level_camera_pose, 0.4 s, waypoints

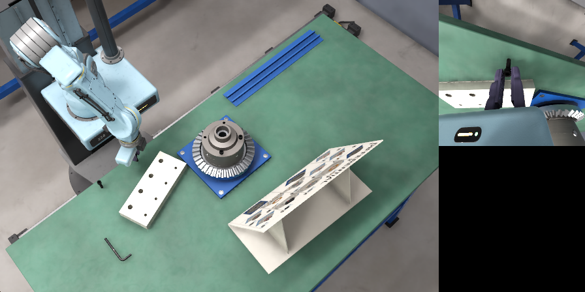R -322 1409 777, 0 100 0, 31 0 95, 13. Base. Camera 1453, -3 87 49, 100 4 0
R419852444500600500531500595013 B500500500

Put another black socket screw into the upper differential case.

R419852444500600500531500595007
